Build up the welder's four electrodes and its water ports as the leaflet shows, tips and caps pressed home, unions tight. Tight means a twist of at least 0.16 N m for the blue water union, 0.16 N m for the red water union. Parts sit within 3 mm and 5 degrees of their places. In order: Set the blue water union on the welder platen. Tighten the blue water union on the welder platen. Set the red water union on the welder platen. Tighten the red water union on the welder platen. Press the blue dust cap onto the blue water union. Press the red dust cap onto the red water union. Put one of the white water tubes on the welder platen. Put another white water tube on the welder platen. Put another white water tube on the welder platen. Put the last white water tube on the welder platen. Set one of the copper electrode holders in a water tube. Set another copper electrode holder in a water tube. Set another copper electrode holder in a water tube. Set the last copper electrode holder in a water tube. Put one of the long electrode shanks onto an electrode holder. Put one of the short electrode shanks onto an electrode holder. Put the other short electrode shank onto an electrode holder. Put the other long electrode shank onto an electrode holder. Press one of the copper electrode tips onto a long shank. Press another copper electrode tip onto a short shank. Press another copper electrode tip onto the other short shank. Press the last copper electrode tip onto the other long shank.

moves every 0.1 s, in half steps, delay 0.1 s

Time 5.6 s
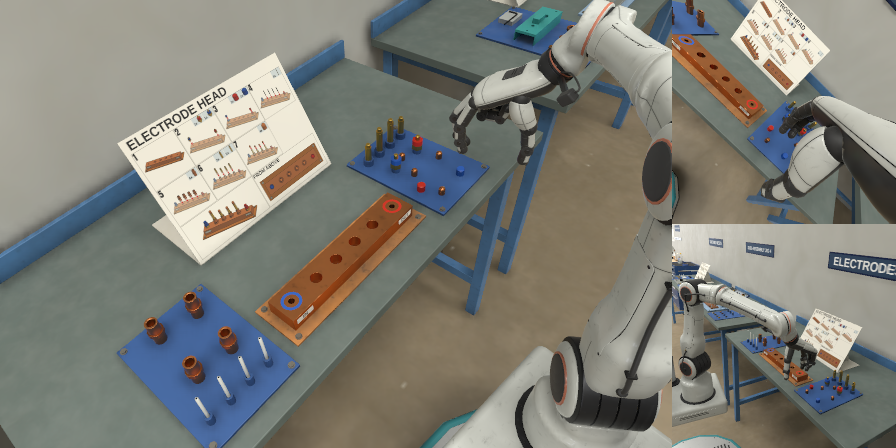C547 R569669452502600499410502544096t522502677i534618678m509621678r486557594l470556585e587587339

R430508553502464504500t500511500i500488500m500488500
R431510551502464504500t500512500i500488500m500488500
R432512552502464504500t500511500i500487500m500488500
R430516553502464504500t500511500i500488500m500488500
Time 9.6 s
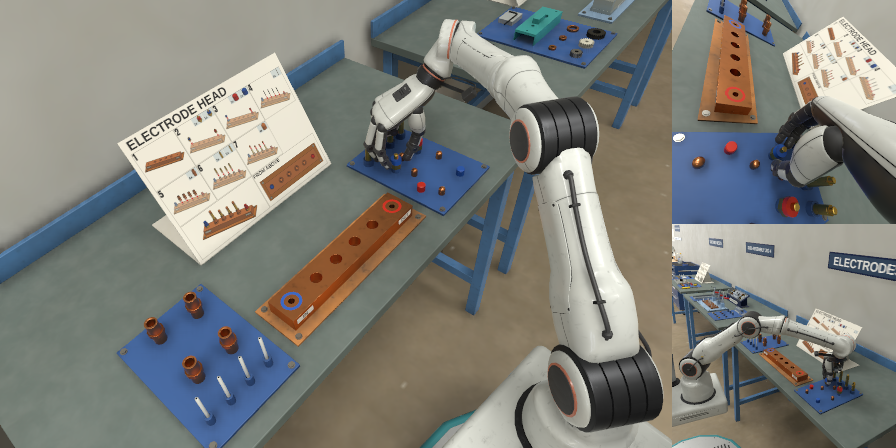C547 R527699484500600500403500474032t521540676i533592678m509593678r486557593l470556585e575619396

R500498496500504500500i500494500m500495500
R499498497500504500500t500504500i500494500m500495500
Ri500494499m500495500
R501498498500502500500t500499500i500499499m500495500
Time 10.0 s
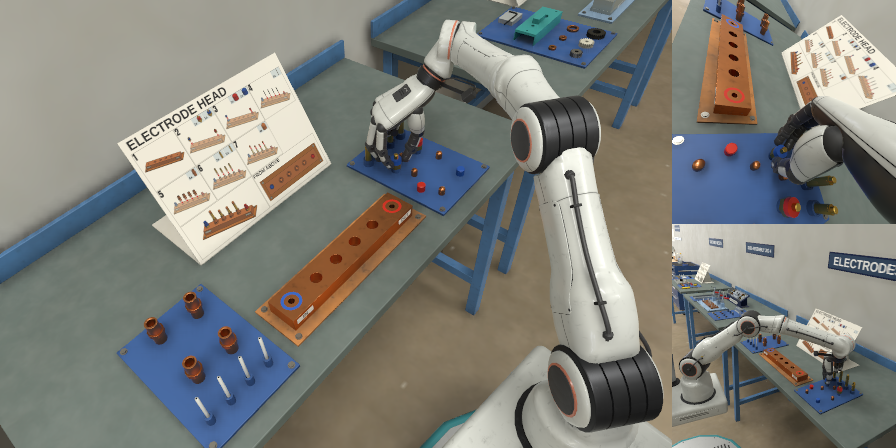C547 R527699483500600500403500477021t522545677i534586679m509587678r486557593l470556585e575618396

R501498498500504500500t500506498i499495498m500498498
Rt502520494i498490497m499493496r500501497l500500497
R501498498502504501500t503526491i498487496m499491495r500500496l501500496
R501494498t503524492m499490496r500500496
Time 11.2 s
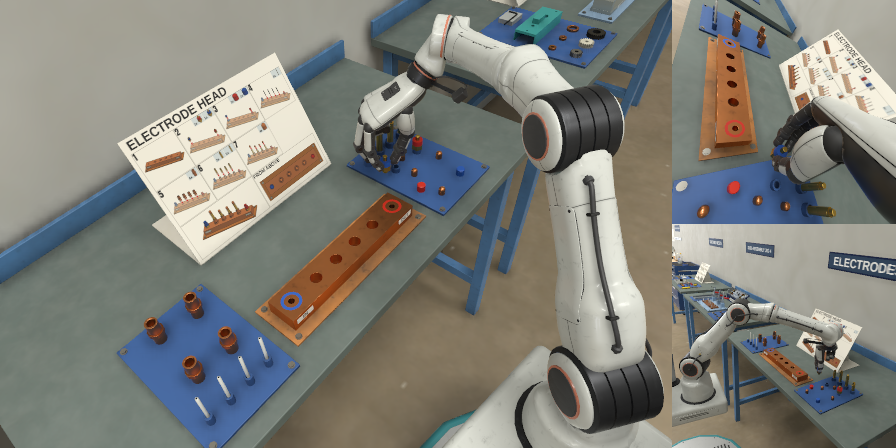C547 R518689468500600500402500480015t521548676i534583678m508584677r486558583l470558575e573605381

R445488407r500502498l500501498
R446488405497498501500
R446490405497496501500
R446492408r499502499
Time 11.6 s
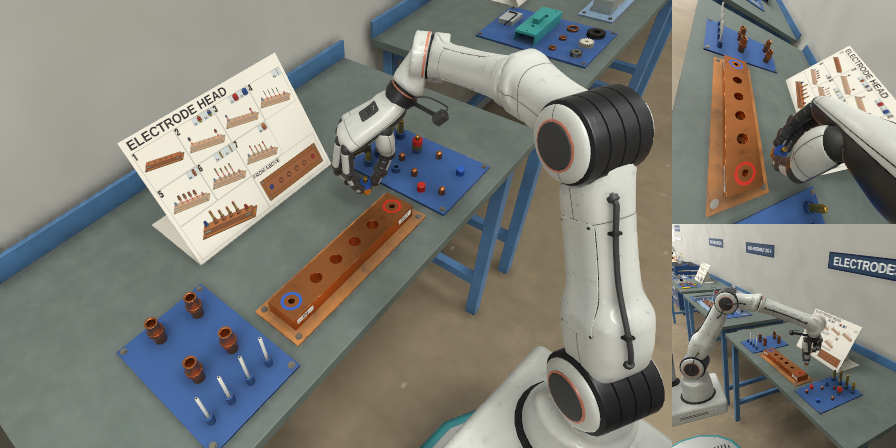C547 R506687448501600501402501479015t521548676i534583678m509584677r486560580l469559573e572596366

R446494408499498502500
R449494407499498502500
R447494406499498502500
R446496408499498502500
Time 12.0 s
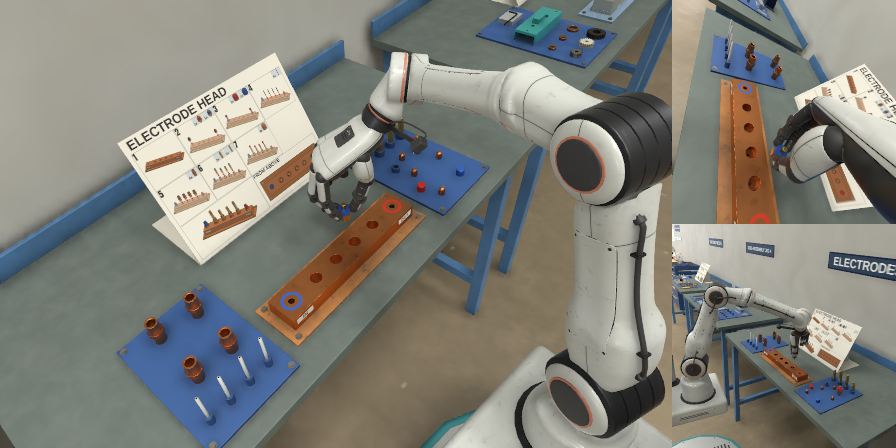C547 R494686428501600500403501477015t521548676i534583678m509584677r485561579l469559572e572591353

R446496408
R448498409499496502500
R447498406
R448500409
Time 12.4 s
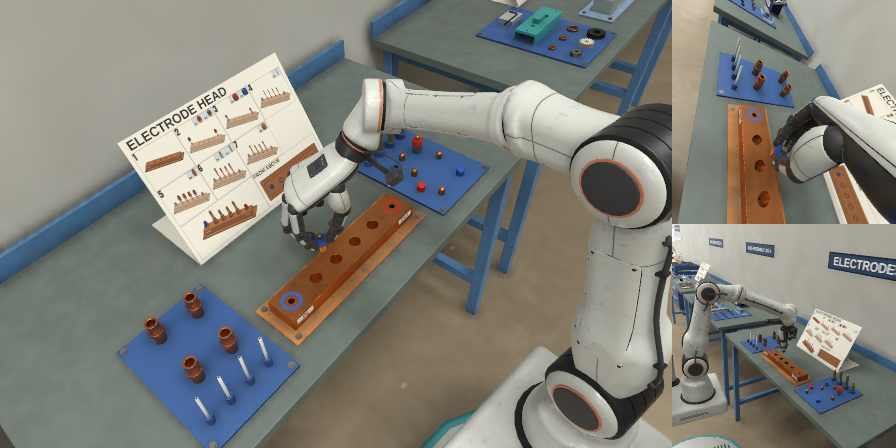C547 R482686408501600500403501475015t521548676i534583678m509584677r485561579l469559572e574588344

R450502410
R453504419498498503500
R468512445
R484518469
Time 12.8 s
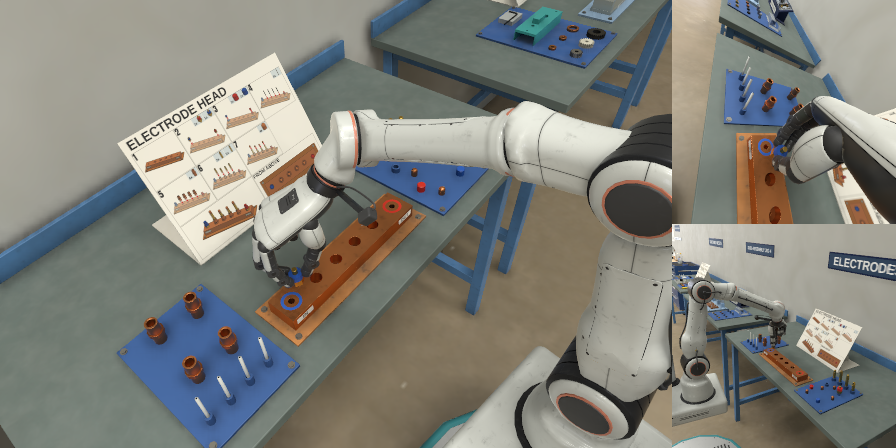C547 R471687389501600501403501474015t521548676i534583678m509584677r485561579l469559572e575587338

R496514488
hold
hold
hold
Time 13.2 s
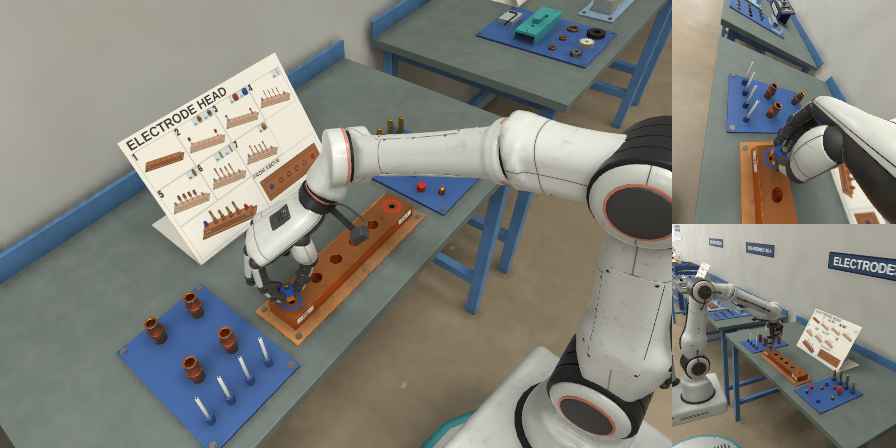C547 R469690384500600500403500474015t521548676i534583678m509584677r485561579l469559572e574587338

hold
hold
R502498501
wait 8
R503504502498500503500
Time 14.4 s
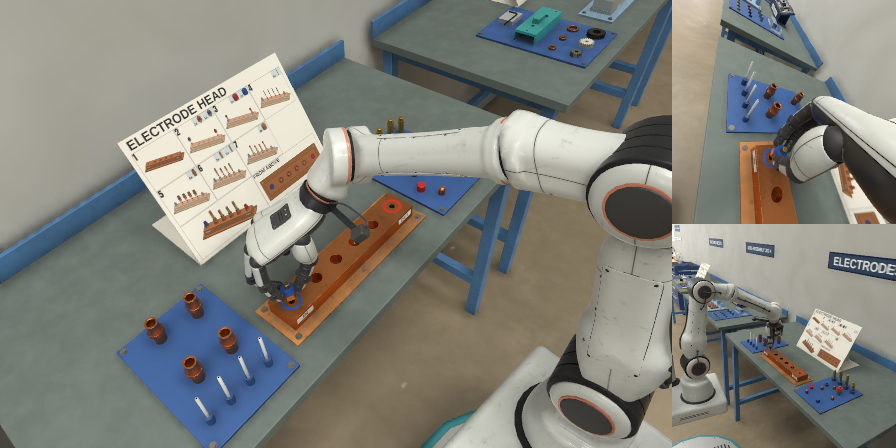C547 R469690385500600500403500474015t521548676i534583678m509584677r485561579l469559572e574587338

R507508504495500504500
R505510503
R503508499
R503506499
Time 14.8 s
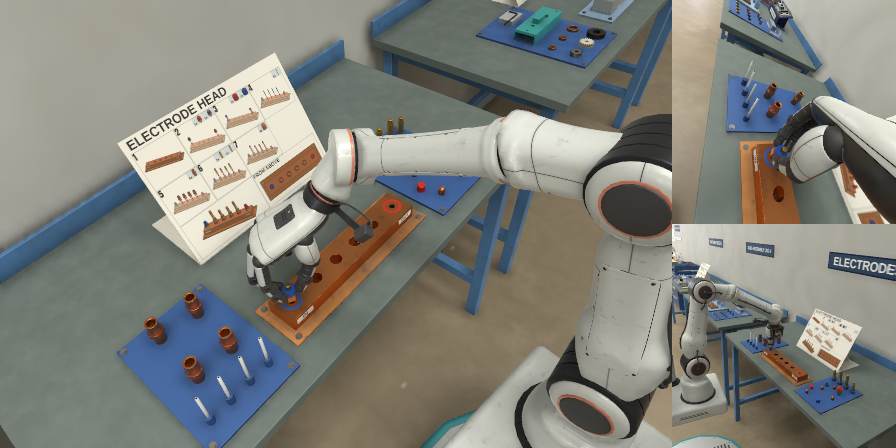C547 R469691385498600497403498474015t521548676i534583678m509584677r485561579l469559572e574588339

R503504499
R502502501
Rt505531488i496481492
hold
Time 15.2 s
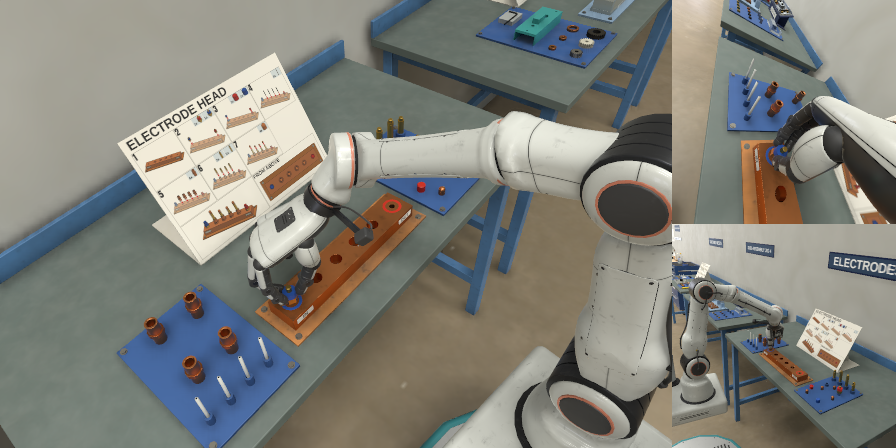C547 R469693385498600498403498474015t521548676i534583678m509584677r485561579l469559572e573588339

hold
R501502498503500499500t504527491i496483494m499489495
R499506497505500496500t503524492i497485495m499490496
R500506496t503521493i497486495m500491496
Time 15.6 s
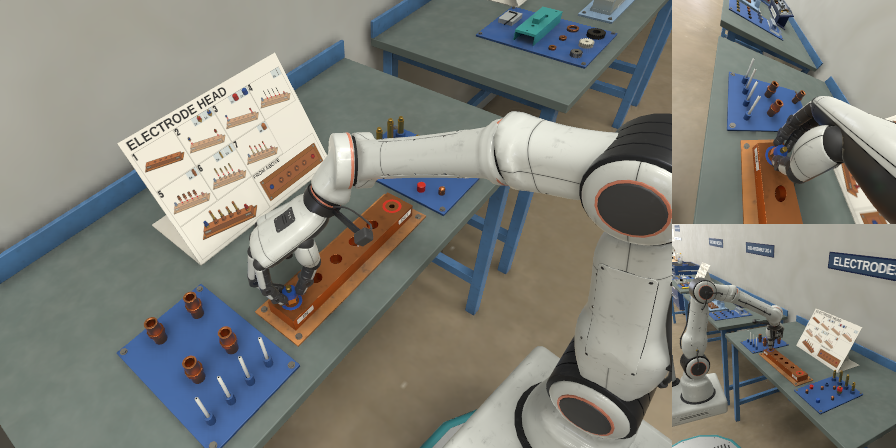C547 R469693385499600498403498474015t522548676i534583678m509584677r485561579l469559572e573588339

R501502498503504499500t503519494i497487495m500492497
R501502498500522500500t502518495i497488496m500494498
R502502497499542502500t502517495i497489496
R504502498500550500500
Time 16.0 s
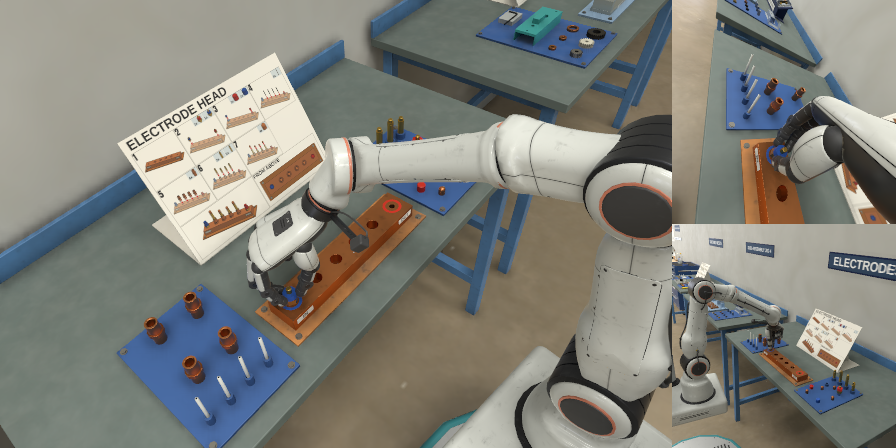C547 R469694385500600500402500481015t522547676i534583678m508584677r485561579l469559572e574587338

R504502498500550500500t503517495m500495498
R504502498502544501500
R502502497502538501500t503517495m500494497
R502502497500534500500
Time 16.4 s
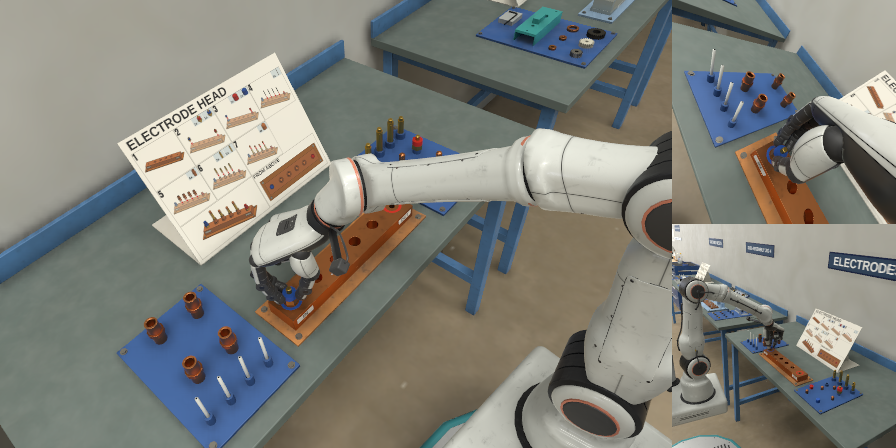C547 R469694385500600500401500517016t521547676i534583678m508584677r485561579l469559572e581586332

R502502497500534500500t503519494i498488496m500493497
R502502497501532498500t504520494i497487496
R502502497501532498500t504521493i497487495m500492497
R502502497500534500500
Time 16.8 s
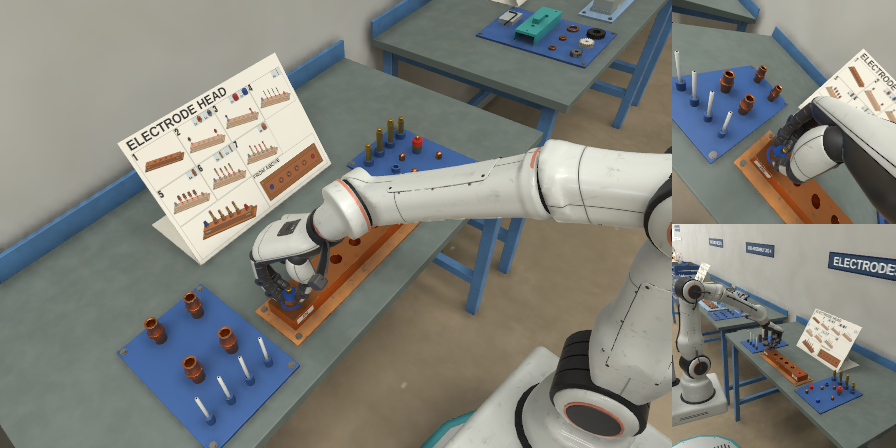C547 R469694385500600500409500541015t521547676i534583678m508584677r485561579l469559572e583586330

R502502497500534500500
R502502497500534500500
R502502497501534498500t504522493i497486495m500491496
R500502496501536498500i497485495
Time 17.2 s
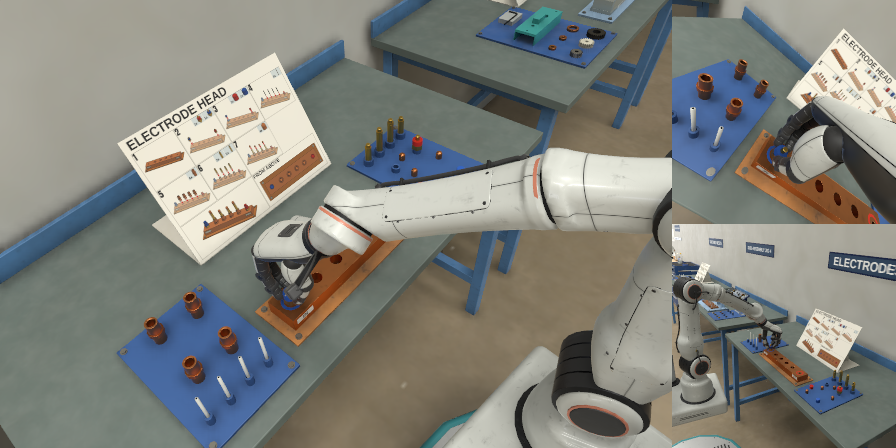C547 R469694385499600499422500562015t521548676i534584678m508584677r485561579l469559572e584586329

R500502496500536500500m500490496
R500502496498542499500t505522493
R500502496499560497500
R500502496499574497500
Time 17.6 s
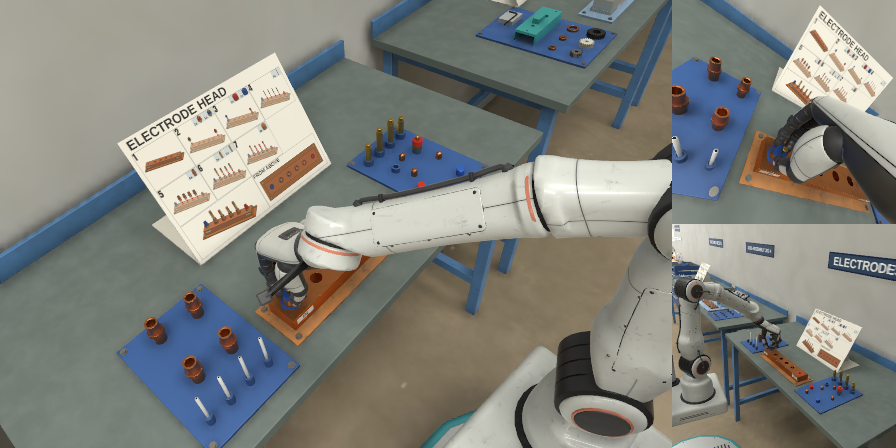C547 R469694385499600500443500582015t521548676i534584678m508585677r485561579l469559572e582586330

R500502496500586500500t504520493m500491496
R499502497498596499500
R499502497498600496500
R499502497498604496500
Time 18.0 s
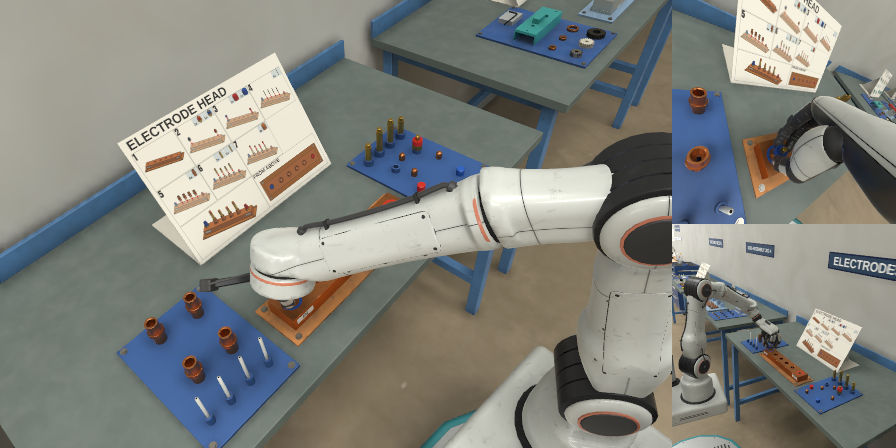C547 R469694385498600500502500600015t522548676i534584678m508585677r485561579l469559572e568588332

R499502497497606498500
R499502497497606498500
R499502497497606498500
R501502498497606498500
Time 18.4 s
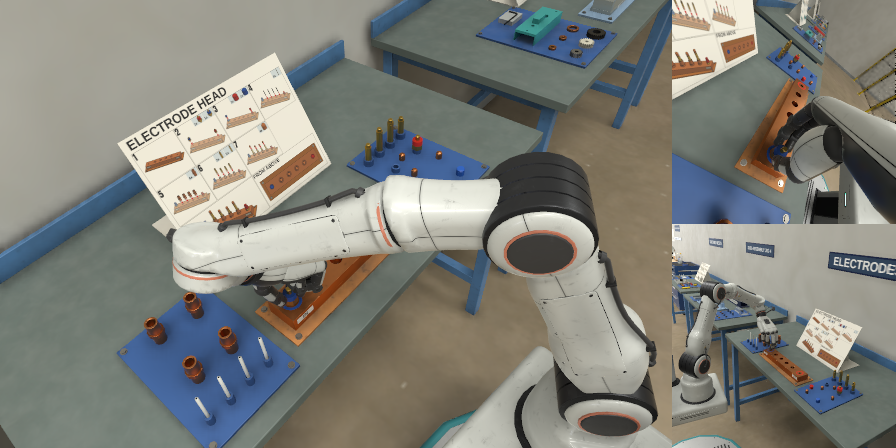C547 R468694385499600501572500569015t522548676i534584678m508585677r485561579l469559572e545597337

R501502498496604500500
R501502498494606501500
R501502498496606502500t502521493
R503502499496606502500
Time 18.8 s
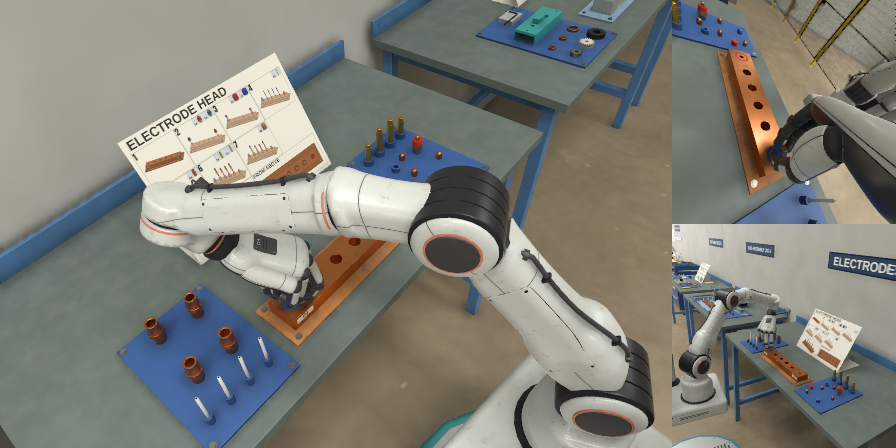C547 R468694385500600501600500496015t523548676i534584678m508584677r485561579l469559572e531608347

R503502499496602502500
R503502499496592502500
R501502498496578502500
R501500498496544502500
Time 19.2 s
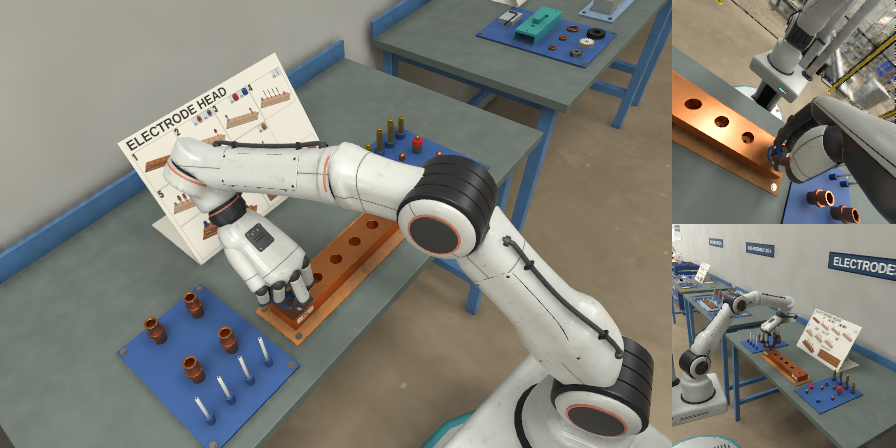C547 R468694385501600502570500429015t522548676i534584678m508584677r485561579l469559572e531611357

R501500498497514505500t501522492i497484494m500492497
hold
hold
hold
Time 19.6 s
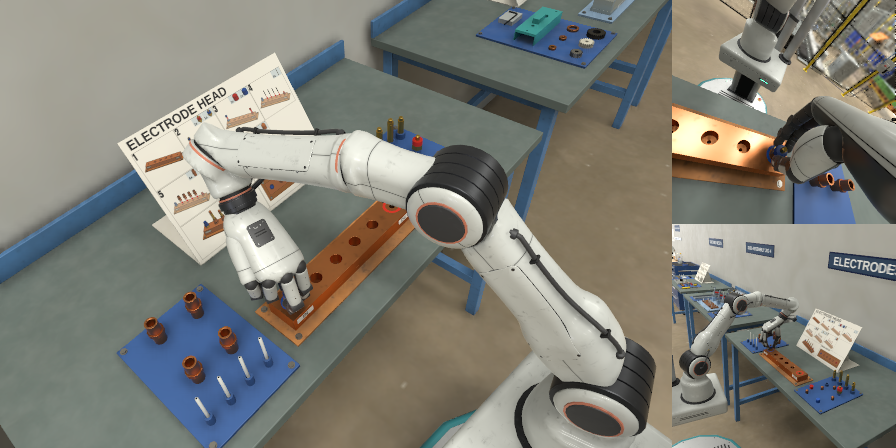C547 R469694385500600500555500416015t522547676i534584678m508584677r485561579l469559572e533610359

R501502498t500515495i498490496m500495498
R501502498500498500500t500504499i499498499m500499499
R501502498500496500500t500499500i500501500m500501500
R501502498500490500500t500499500i500501500m500502500
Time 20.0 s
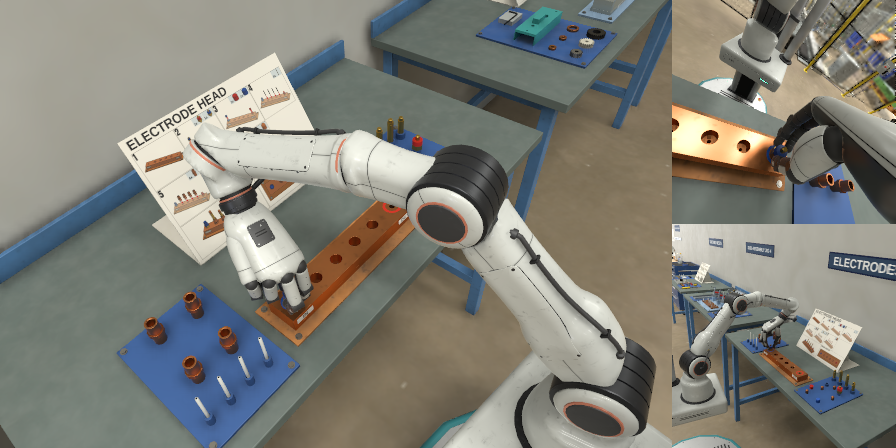C547 R468694385500600500556500417017t522547676i534584678m508584677r485561579l469559572e533610359

R502502497500460500500t500498500i500502500m500502500
R501500498502428501500t500498500i500502500m500503500
R499500497502410501500t500496500i500504500m500504500
R500498496501400498500t500497500m500503500
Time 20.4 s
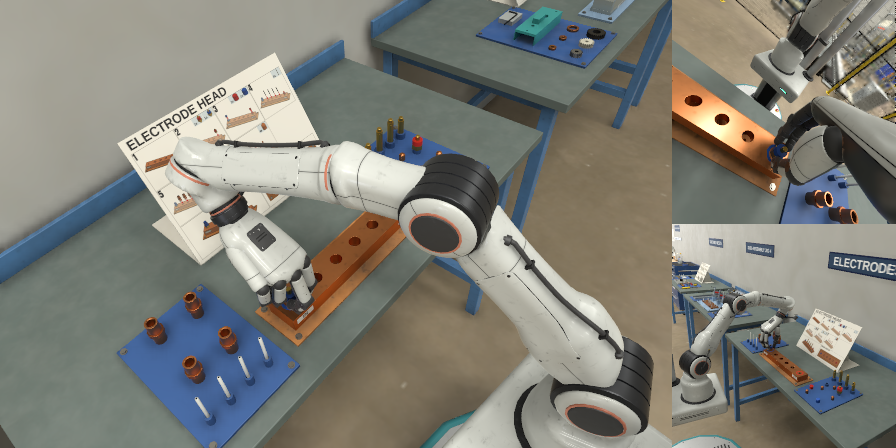C547 R468694385499600500582501443022t523544676i534588678m508587677r485561579l469559572e531611356

R502498497502394497500t500499500i499502500
R502498497504394498500t500501500
R504498498503396499500r500499501l500499501
R504496498503396499500t499500500i500502500m500501501r501498506l500497504
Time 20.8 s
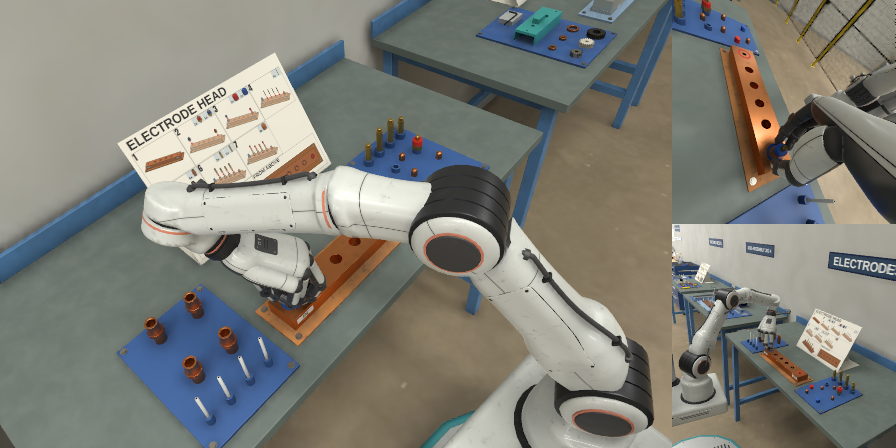C547 R468694384499600499598501518027t522542676i534590678m508590677r485561579l469559572e532606346

R503496499503394499500r501498506
R502496497503394499500i500501500r501498506l501497504
R504496498504394500500r499499503l502499503
R504494498503392502500m501501500r499499503l502499503
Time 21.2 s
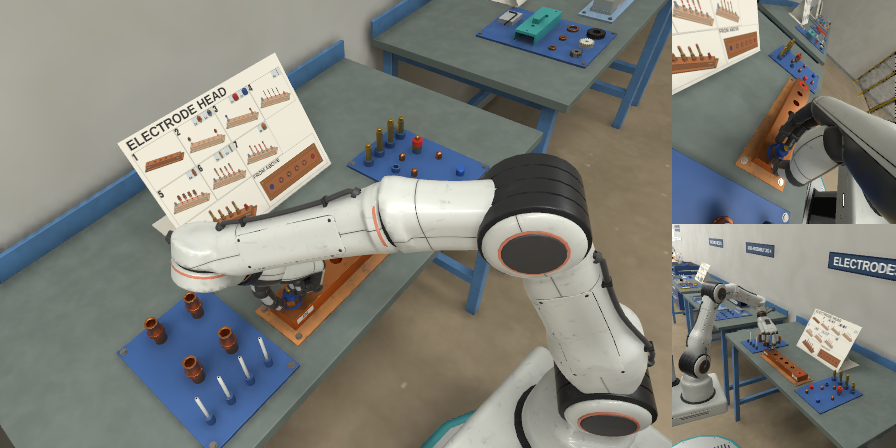C547 R468695384501600499556501583028t522542676i534592678m508591678r487558586l469556577e547596337

R506494499502396501500r499500503
R506496499502400501500r500500503l500500502
R506496499502408504500r500500503l500500503
R506496499501418506500r500500503
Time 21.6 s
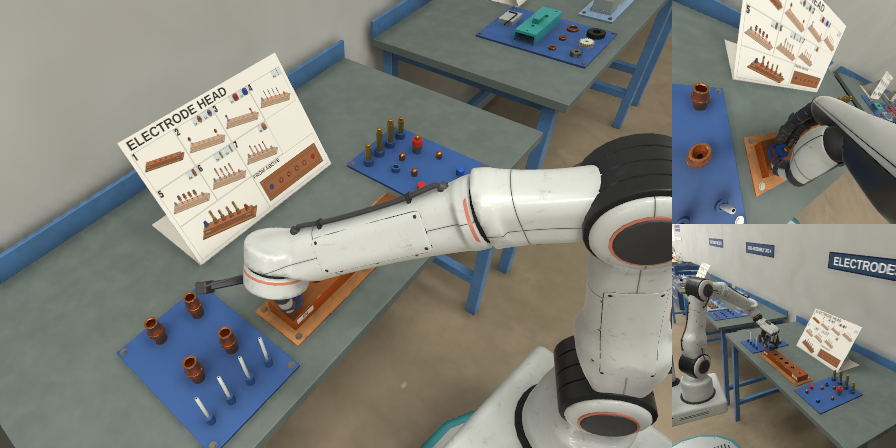C547 R469695384502600500482501598028t522542676i533592678m509591678r486558589l470555580e568588332

R506496499501424503500r500500503l501500503
R504496500501434503500
R503496502500454504500t500499501r500499502l500501502
R503496502501464503500
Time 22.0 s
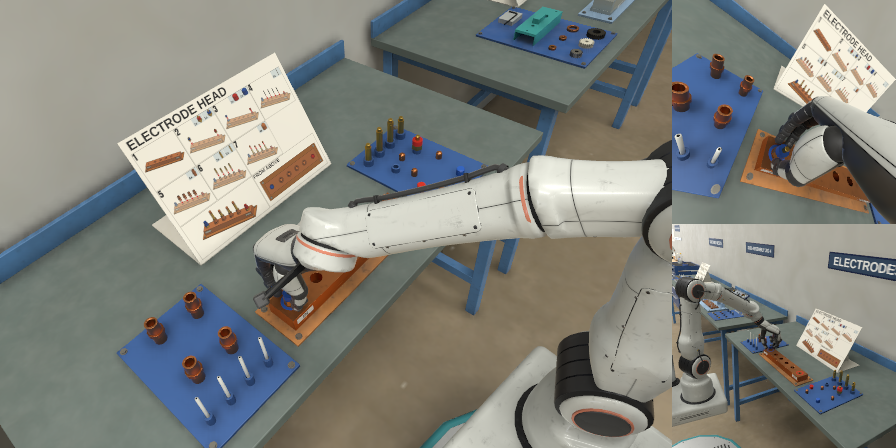C547 R469694384501600500435501576028t522542676i533592678m509592678r486558593l470555583e581586330

R503496502501466503500
R503498502499468502500
R503500502499468502500l501500500
R503498502499468502500
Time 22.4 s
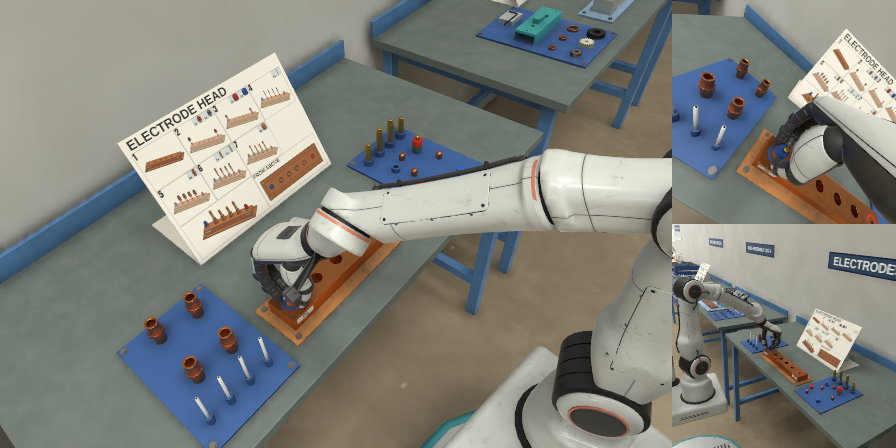C547 R469694384501600500418501557029t522541677i533592678m509592678r486557594l469556584e584586329

R503498502499468502500
R502498504499466502500
R503500502500468500500
R502500501500468500500
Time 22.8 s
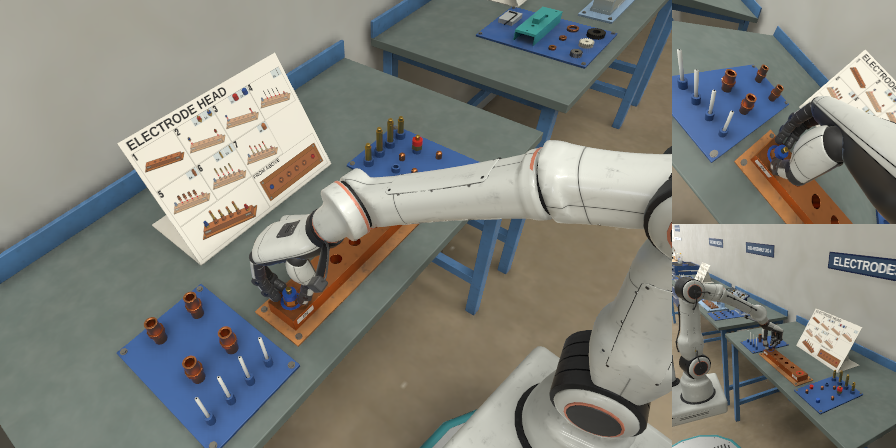C547 R469694384501600500406500535029t522541677i533592678m509592678r486557594l470556584e583586330

R502498501499468502500
R502498501499466502500
R502500501499460502500
R502500501497452501500
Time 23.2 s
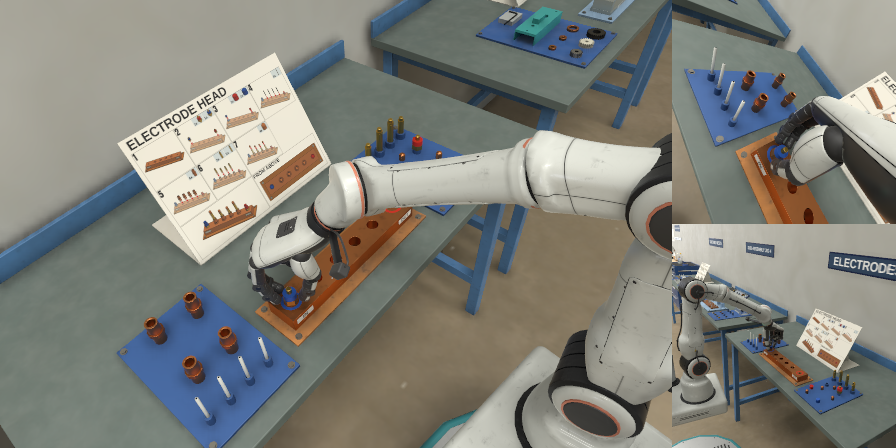C547 R469694384500600501400500509029t522541677i533592678m509592678r486557594l470556584e580586332

R501498503498448499500
R501498503498444499500
R502500501498434499500
R503500502498422499500
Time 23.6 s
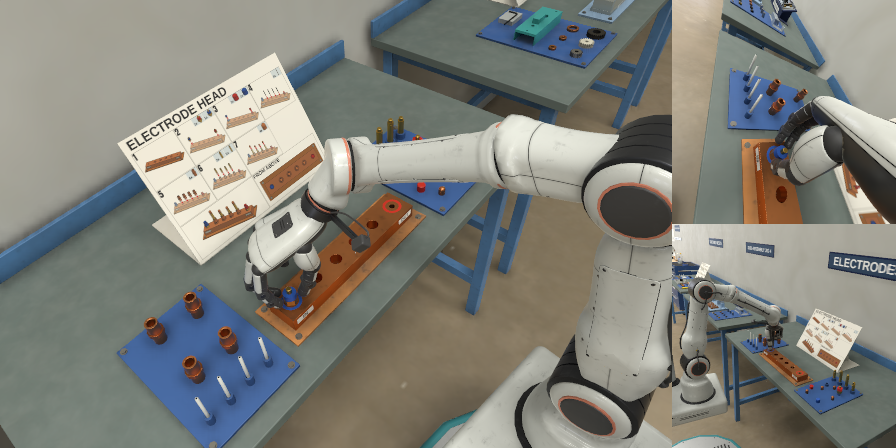C547 R469694385500600501405500468029t522541677i533592678m509592678r486557594l470556584e573588338

R502502501498408499500
R501502503499400497500
R501502503498398496500
R502500501499400494500
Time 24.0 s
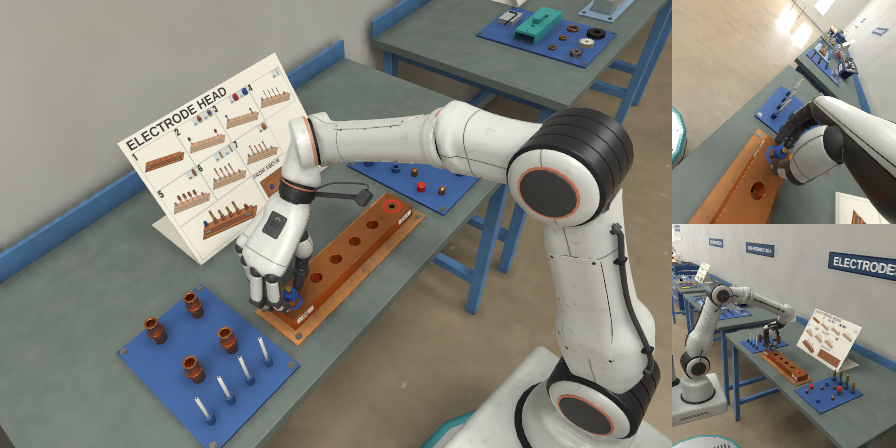C547 R469694385498600502448501414029t522541677i533592678m509592678r486557594l470556584e559593351

R502502501499420494500
R501502498499460494500
R503500499
hold
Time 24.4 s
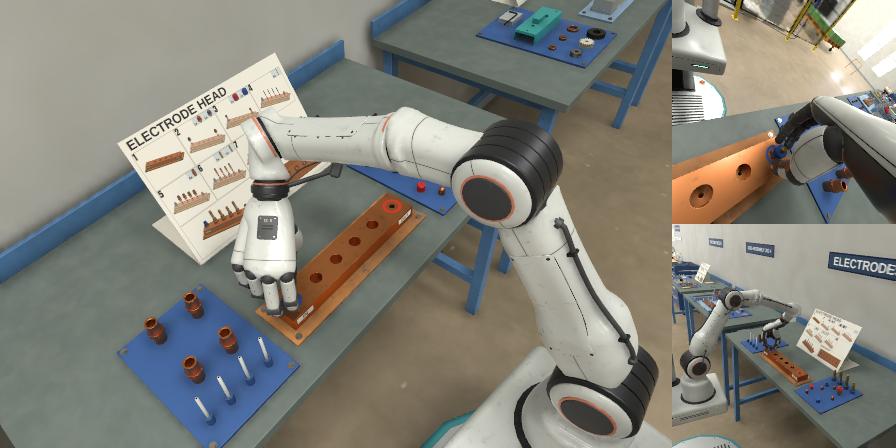C547 R468694385498600500493500400029t522541677i533592678m509592678r486557594l470556584e546601358

hold
hold
hold
Rt500503500i500497500m500498500
R503498502500502500500t500506500i500494500m500495500
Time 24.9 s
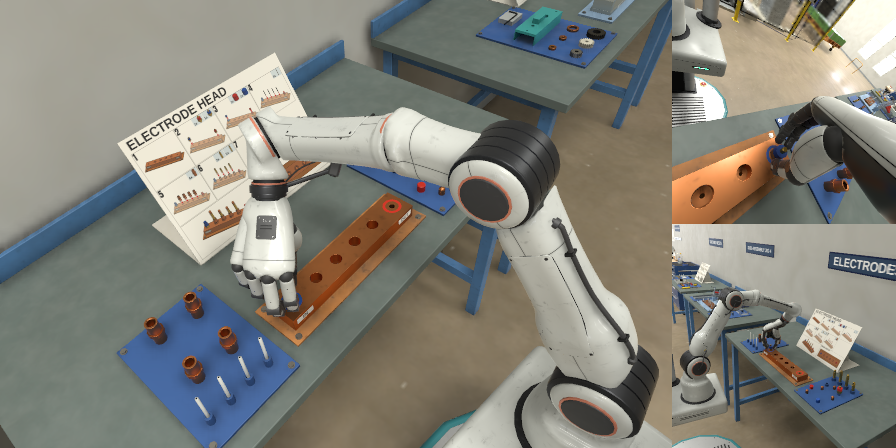C547 R469694385500600500493500400029t522541677i533592678m509592678r486557594l470556584e546602359

Ri500494499
R503496502500504500500t500506499i500494499m500495500
Rt500505498i500497499m500499499
R503498499500504500500t501514495i499493498m499495497r500501496l500500497
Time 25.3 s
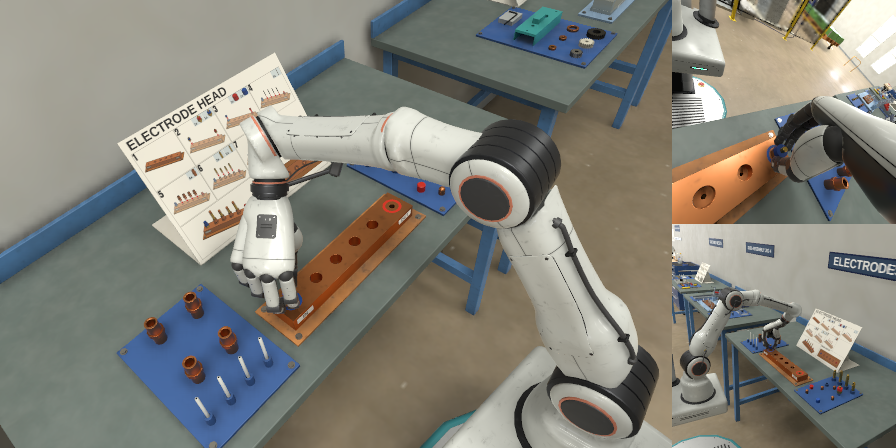C547 R469694385500600500490500400019t522546677i534587678m509587678r486557594l470556584e546602359

R503498499t502522492i498489496m499491495r500500496l501500496
R503498499500510500500t502525492i498487496m499489496r500500496
R503496499500544500500r500500496l501501496
R504496498499580502500t503527490i497486495m500489495r500500496
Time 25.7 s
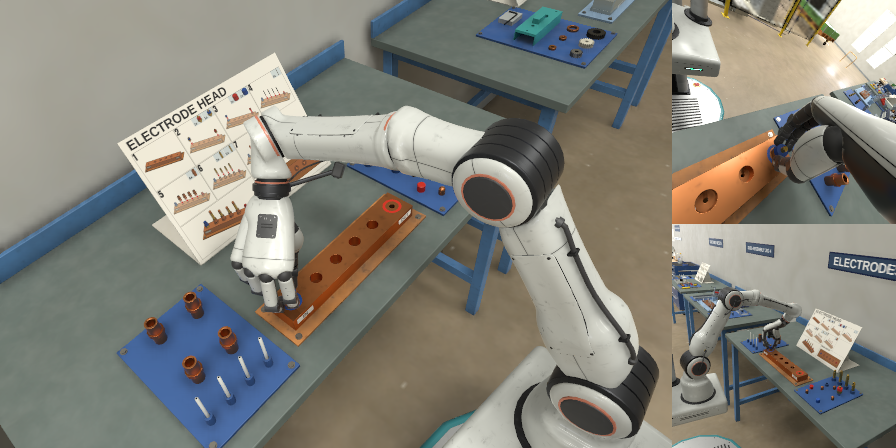C547 R469694385501600500482500402016t521548676i534585678m508585677r486557590l470556581e547601359

R506496499501598503500t504530489i497485495m500488495r500501496l501501497
R504496498501604503500i497485494m500488494r500501496l500501497
R504496498502600504500t505530489r500501496l500501497
R504496498502588504500t505529489m499488495r500501496l500501497
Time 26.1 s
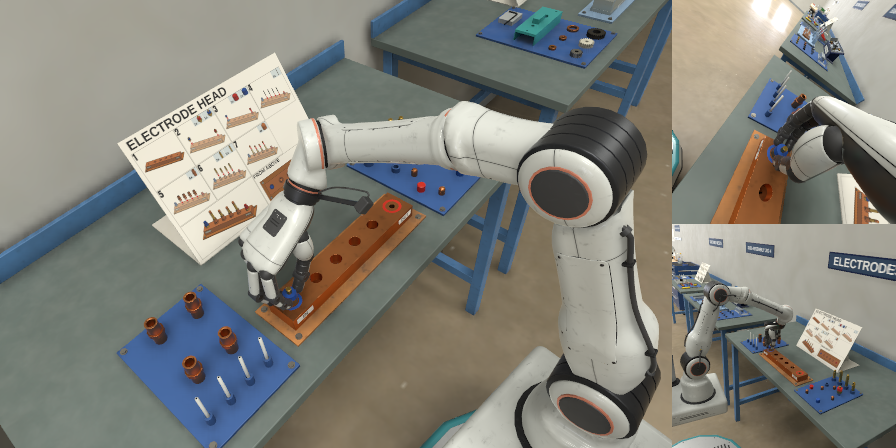C547 R469694385502600499421501439015t520549676i535585678m509585677r486558585l470558576e562592349

R504494498502578504500i496486495m499489495r500501496l500501497
R504494498502564504500
R501494498502554504500r499502498l500501498
R501494498503552502500
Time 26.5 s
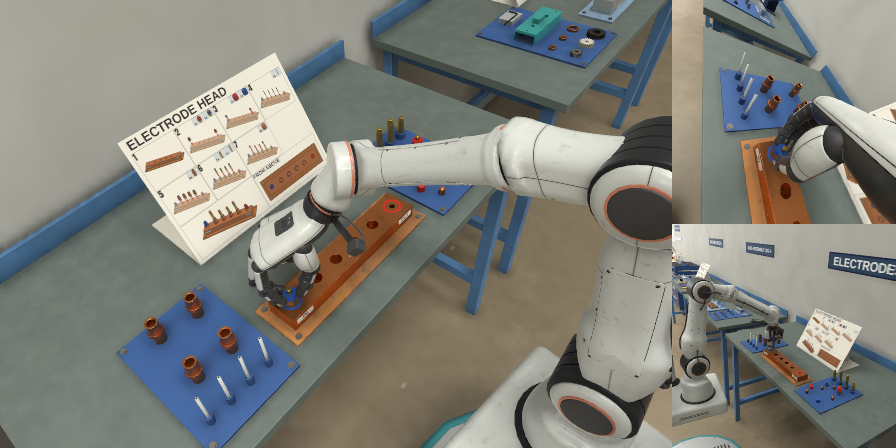C547 R470695385501600499401501489015t520549676i534585678m508585677r486559580l469559573e574587337

R501494498503548502500
R501494498503540502500
R500494500502534501500
R500496500503532499500
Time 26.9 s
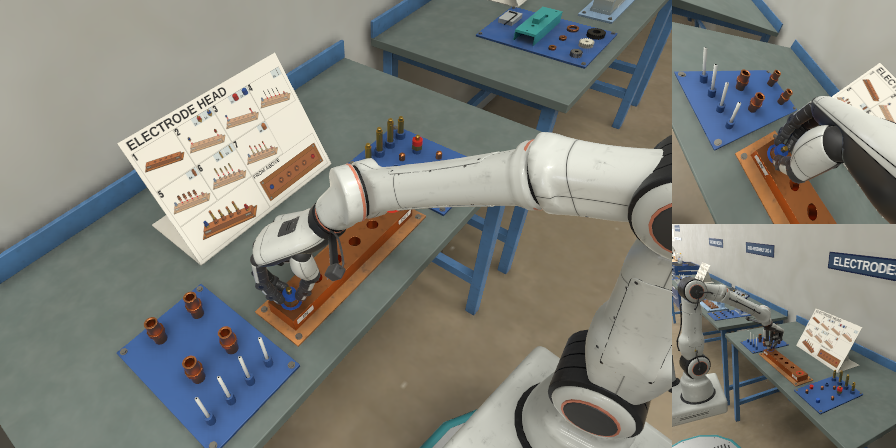C547 R470695385500600499403500523015t520549676i534585678m508585677r486560580l469559572e581586332

R500494500503532499500
R501494498502532501500
R501496498502532501500
R500496500500532500500t506528489i497484494m500488495r500501499
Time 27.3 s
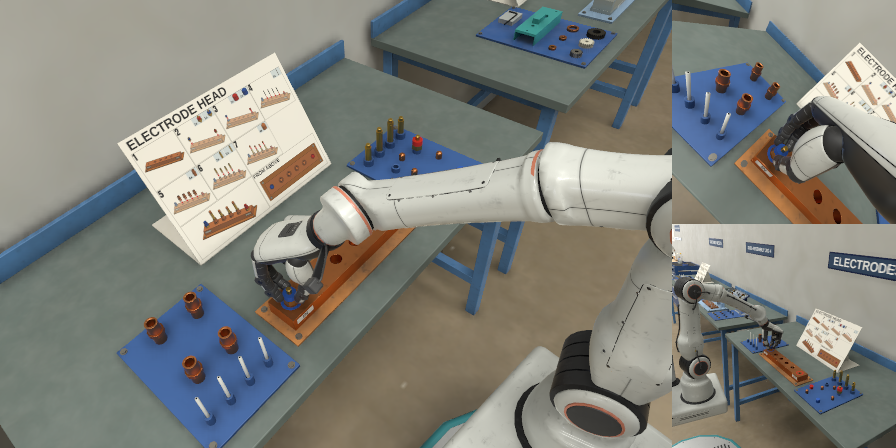C547 R470695385500600499411500547015t520549676i534585678m508585677r486560580l469559572e583586330

R500494500501534498500
R500496500501534498500
R500496500503534499500
R500496500502534501500
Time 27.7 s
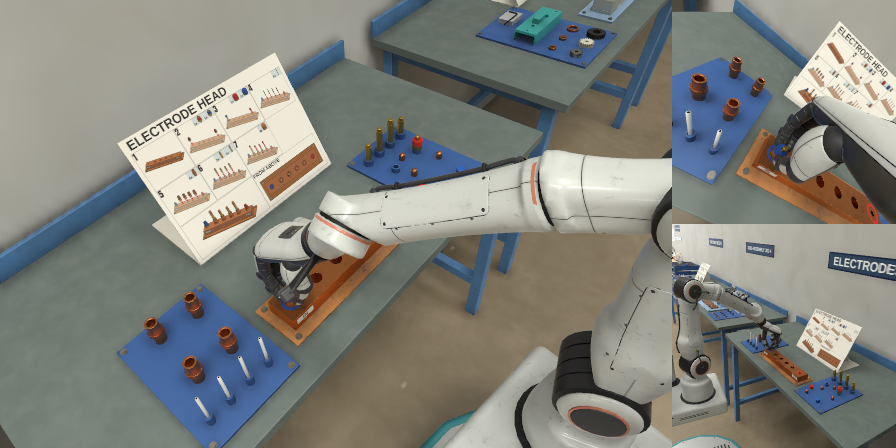C547 R469695385500600499426500567015t521549676i534585678m508585677r486561579l469559572e584586329

R500496500500536500500
R498496499499548497500
R498496499499566497500
R498496499501578498500
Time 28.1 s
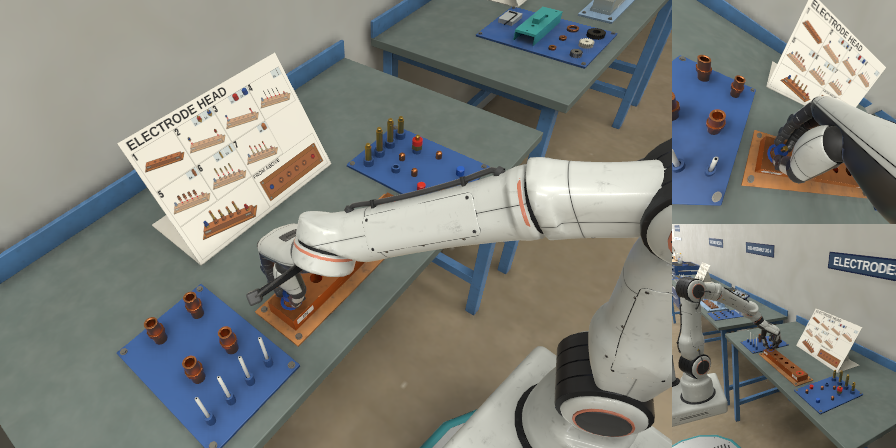C547 R469694384500600499453501588015t521549676i534585678m508585677r486561579l469559572e581586330

R500496500501588498500
R499496502499598497500
R499496502499604497500
R499498502498604496500
